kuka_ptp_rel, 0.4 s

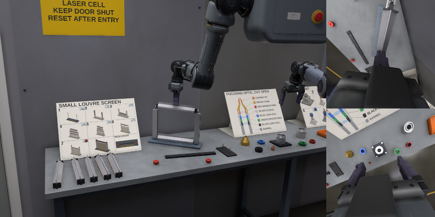R joints -18 -6 19 120 -22 -84 6, 365 -322 267, 28 -6 -96, -6 -100 4, 94. L joints 15 7 -9 82 56 -98 14, 493 309 245, 2 4 -100, 88 -47 0, 1. Torso joints 741. Base. Camera -1049 705 643, 94 -20 -26, -20 -98 2

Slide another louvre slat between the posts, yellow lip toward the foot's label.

L: PTP_REL {A1 0.65, A2 -4.73, A3 6.57, A4 -5.24, A5 -2.75, A6 5.06, A7 -2.86}
L: GRIP(0.0)
